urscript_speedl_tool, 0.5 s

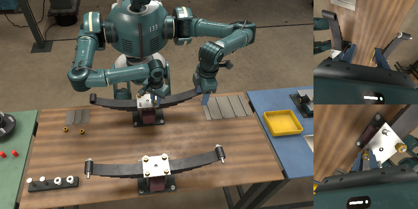R 3 860 726, 0 100 0, -86 0 52, 18. L 182 692 615, 0 100 0, 14 0 -99, 57. Base. Camera 1004, 1 77 64, 100 -1 0

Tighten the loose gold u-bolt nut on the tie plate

speedl(in_tool([0.000, 0.000, 0.001, 0.00, 0.00, 2.19]), a=5) # right
rq_move(255) # right
speedl(in_tool([0.000, 0.000, 0.000, 0.00, 0.00, 0.00]), a=5) # left
rq_move(123) # left
set_base([0.000, 0.000, 0.000])
